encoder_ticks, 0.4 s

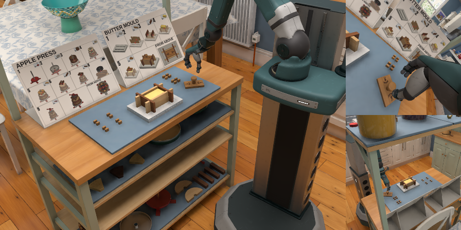R joints 101 37 124 -17 0, -21 -494 111, 0 1 -100, -20 -98 -1, 50, tips 15 14 124, 21 79 125, 5 79 125. Torso joints 706. Base. Camera 1222 440 961, -61 -53 -59, -63 78 -4
3198,2463,3454,1857,2050,50,15,14,124,21,79,125,5,79,125,706,0,0,2048

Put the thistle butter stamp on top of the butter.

3200,2529,3442,1798,2049,50,15,14,124,21,79,125,4,79,125,706,0,0,2048
